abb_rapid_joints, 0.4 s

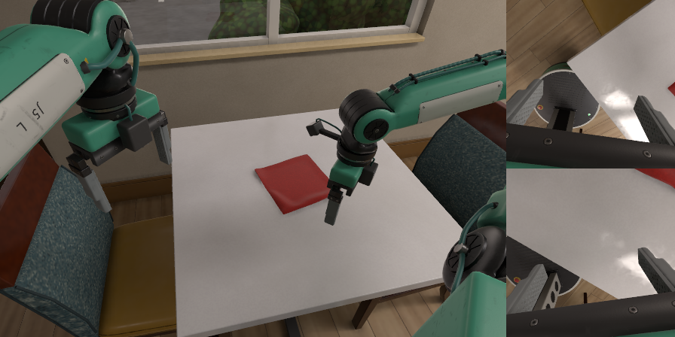R joints 19 116 -13 141 112 -76 41, 320 -390 943, 0 0 -100, 1 -100 0, 110. L joints 120 0 -95 68 -60 97 -111, 569 -105 1111, 0 0 -100, 0 -100 0, 110. Torso joints 507. Camera 242 79 1428, 40 -62 -67, -84 -54 0
T_ROB_R: MoveAbsJ [19.2,115.9,-12.8,141.1,111.7,-76.0,40.9], vmax, fine, tool0;
T_ROB_R: g_MoveTo 110.0;
T_ROB_L: MoveAbsJ [120.2,0.3,-94.8,68.5,-60.2,96.9,-111.2], vmax, fine, tool0;
T_ROB_L: g_MoveTo 110.0;
Set_torso [506.7];

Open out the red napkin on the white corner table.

T_ROB_R: MoveAbsJ [26.2,111.9,-19.0,136.0,109.2,-78.9,31.1], vmax, fine, tool0;
T_ROB_L: MoveAbsJ [120.2,0.3,-94.8,68.4,-60.2,96.9,-111.2], vmax, fine, tool0;
